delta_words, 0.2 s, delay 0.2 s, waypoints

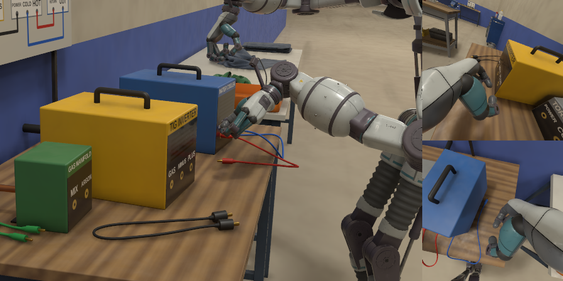R 78 296 2181, 41 79 -45, -79 56 26, 14, tips 24 34 133, 26 82 135, 9 54 93. L 51 429 1639, -75 66 2, -2 -6 100, 13, tips 24 -34 133, 26 -82 135, 9 -54 93. Base. Camera 1382, 1 27 96, 100 -5 0

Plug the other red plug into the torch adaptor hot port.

B511464520
